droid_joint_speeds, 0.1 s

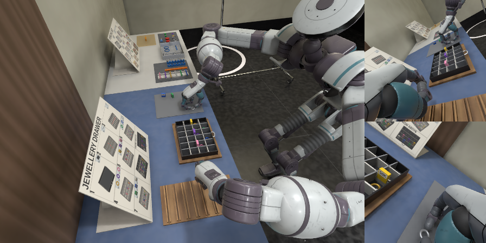R joints 123 54 -88 127 52 -82 77, 692 -150 0, 0 0 -100, 100 -4 0, 5, tips 24 38 133, 27 73 135, 9 54 89. L joints 99 52 -36 76 107 -89 -55, 815 373 92, 5 -20 -98, -25 95 -20, 0, tips 45 -96 117, 40 -136 150, 7 -50 80. Torso joints 280. Base. Camera 966 719 742, -17 -71 -68, -96 28 -5

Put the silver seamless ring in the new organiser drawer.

[0.17, 0.00, -0.05, 0.01, 0.12, -0.01, 0.00, 1.00, 0.000, 0.000, 0.000, 0.000, 0.000, 0.000, 0.000, -0.006, -0.014, 0.03, 0.00, 0.00, 0.01, 0.00, -0.01, 0.02, 1.00, 0.000, 0.000, 0.000, 0.000, 0.000, 0.000, 0.000, 0.000, 0.000, -0.014, 0.000, 0.000, 0.00]
